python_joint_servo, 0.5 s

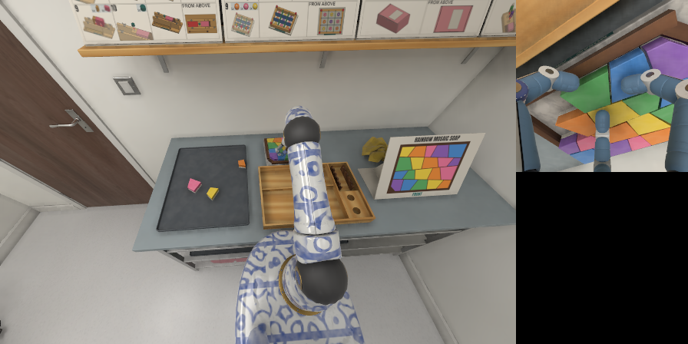R joints -4 57 -18 68 18 55 -47, 655 -60 48, 5 0 -100, 86 52 4, 50, tips 0 -35 135, 26 15 134, -29 17 139. Torso joints 588. Base. Camera 14 147 745, 61 -4 -79, -6 -100 0
arm.servo_j([-0.068, 0.991, -0.311, 1.192, 0.321, 0.958, -0.825])
arm.gripper.move(0.050)
arm.move_thumb(0.000, -0.035, 0.135)
arm.move_index(0.026, 0.015, 0.134)
arm.move_middle(-0.029, 0.017, 0.139)
torso.move(0.588)
base.move(0.000, 0.000, 0.000)

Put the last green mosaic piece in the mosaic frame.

arm.servo_j([-0.069, 0.991, -0.312, 1.182, 0.317, 0.975, -0.820])
arm.gripper.move(0.059)
arm.move_thumb(0.000, -0.035, 0.136)
arm.move_index(0.030, 0.017, 0.136)
arm.move_middle(-0.038, 0.021, 0.141)
